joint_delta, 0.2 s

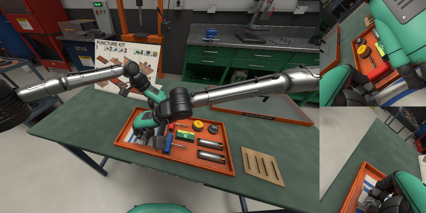R joints 116 34 -112 124 78 -37 27, 373 55 896, 0 1 -100, 33 94 1, 0, tips 17 46 121, 23 59 126, 4 56 125, -12 53 122, -28 54 109. L joints 97 33 -92 86 119 -63 -58, 498 10 898, 0 -1 -100, 23 97 -1, 0, tips 15 -44 123, 20 -56 125, 4 -54 124, -13 -51 122, -28 -54 110. Torso joints 213. Base. Head 0 34. Camera 159 0 1266, 72 0 -69, 0 -100 0

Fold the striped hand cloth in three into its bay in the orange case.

R493494497496488503507500t502519490i498483493m500494497r500501500l500500500 L494501499499497503496500t504476488i500515494m500504497r500500500l500500500 B500500500 E500499
